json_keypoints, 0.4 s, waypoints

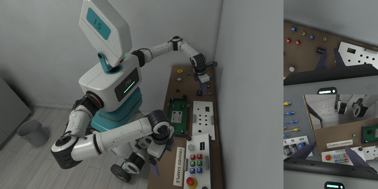R 466 -230 170, 0 0 -100, 0 100 0, 128. L 460 350 78, 14 15 -98, 67 -74 -2, 28. Base. Camera 664 -516 868, -48 57 -67, 84 53 -16
{"right": {"points": [466.3, -229.7, 289.6, 466.4, -303.6, 169.5, 466.4, -155.6, 169.7]}, "left": {"points": [443.2, 331.3, 195.5, 475.6, 332.2, 77.5, 443.7, 367.5, 78.6]}, "base": [0.0, 0.0, 0.000]}

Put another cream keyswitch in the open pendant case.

{"right": {"points": [466.3, -229.6, 289.7, 466.4, -303.6, 169.7, 466.4, -155.6, 169.7]}, "left": {"points": [463.6, 384.2, 166.5, 503.6, 393.5, 51.2, 467.8, 424.9, 51.2]}, "base": [0.0, 0.1, 0.000]}
